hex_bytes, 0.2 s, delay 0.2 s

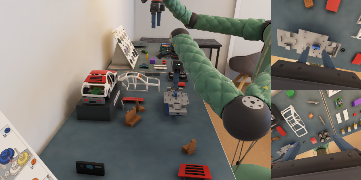R 122 150 1380, 0 100 0, 32 0 95, 110. L 188 372 995, -2 100 -1, 9 1 100, 42. Camera 1336, 0 38 93, 100 -1 0

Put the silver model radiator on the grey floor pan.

8008018008008008000009907A27EA8359117689EB
